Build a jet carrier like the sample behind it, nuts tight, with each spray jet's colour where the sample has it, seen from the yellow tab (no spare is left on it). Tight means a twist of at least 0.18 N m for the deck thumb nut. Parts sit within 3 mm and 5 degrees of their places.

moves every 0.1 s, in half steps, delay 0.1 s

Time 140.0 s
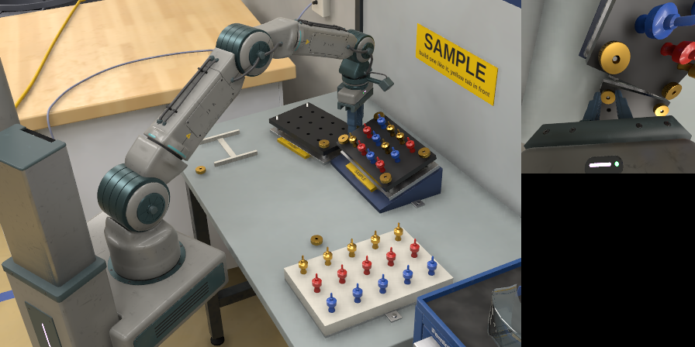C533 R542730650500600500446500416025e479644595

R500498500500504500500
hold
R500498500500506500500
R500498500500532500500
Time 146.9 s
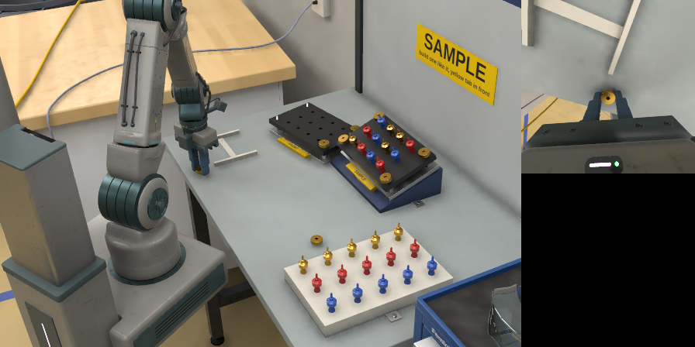C533 R441740629500600500574500433025e438609579

R516454513500452500500
R526454522500434500500
R536458531498426501500
R540464535498422501500
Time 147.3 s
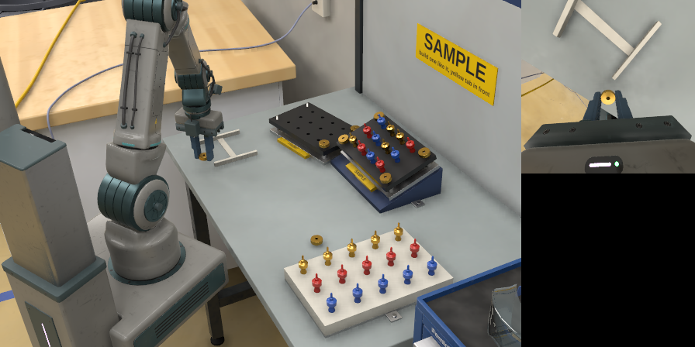C533 R445731633500600500594500465025e439607573

R544472538500422500500
R546476540500422500500
R548478539500422500500
R549480541500422500500
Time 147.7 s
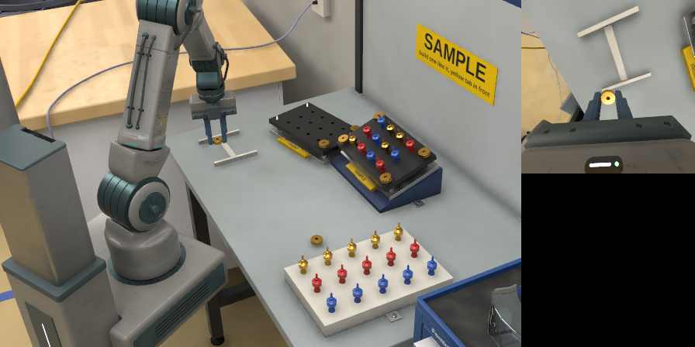C533 R454725641500600500598500521025e445609574

R547482541500422500500
R548484543500422500500
R550488543501424502500e555528512
R550490543501424502500e556532512
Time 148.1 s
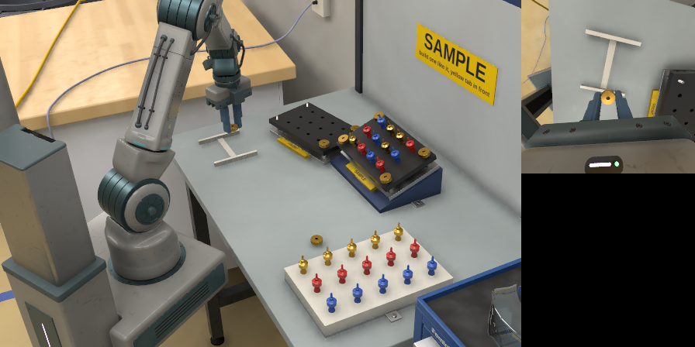C533 R463722649500600499576500565025e454613576

R549490541500422500500e553534513
R548490543502422499500
R548492543502422499500
R550494543500422500500
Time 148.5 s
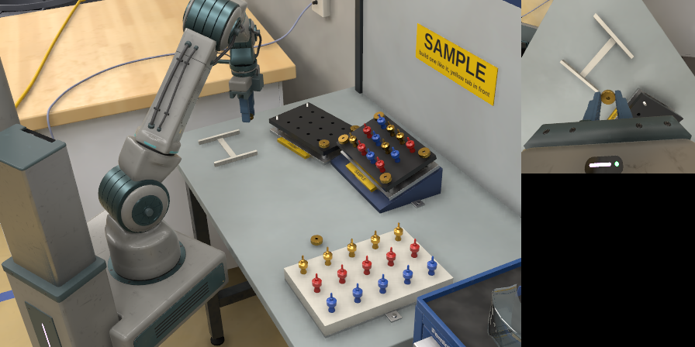C533 R474719659500600500524500597025e465620580

R550494543500422500500
R550496543500422500500
R550498543501422502500
R547502541501426502500
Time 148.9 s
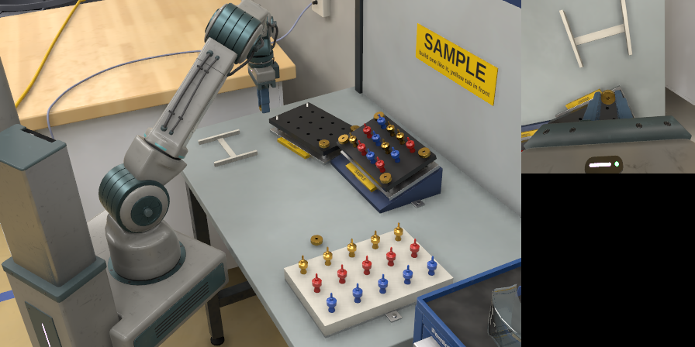C533 R484718668500600500468500595025e474630584

R539508532500440500500
R526510522502456499500
R512506513502476499500
hold
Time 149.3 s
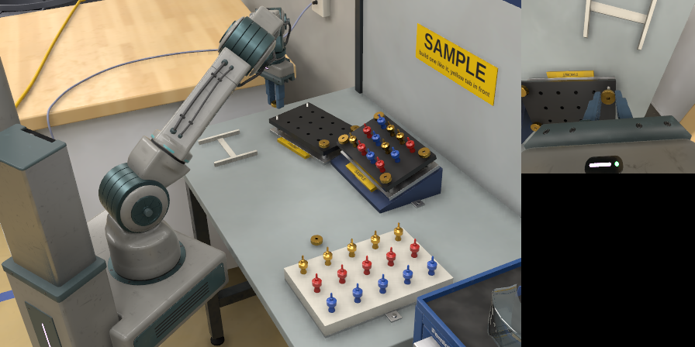C533 R492720674500600500434500575025e480639589

R500500500500498500500
hold
hold
R497510499
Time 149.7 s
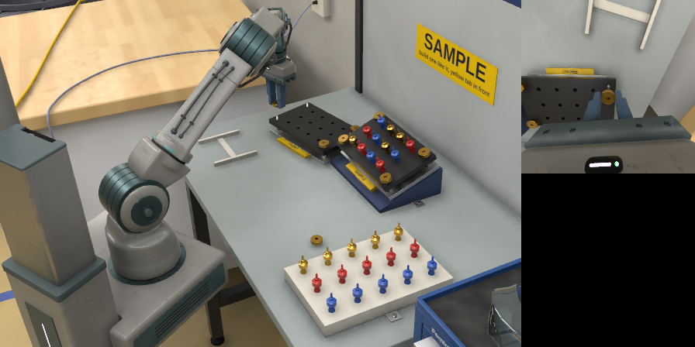C533 R492720674500600500432500574025e481640589

R497520499
R498530501
R500534500
R500530500
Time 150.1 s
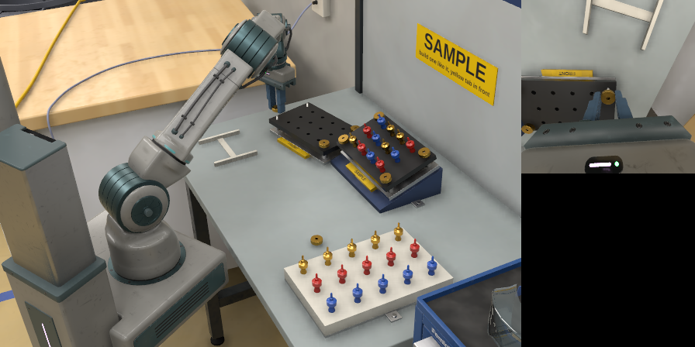C533 R491725674500600500433500574025e481641590

R502524499
R500514500
hold
hold
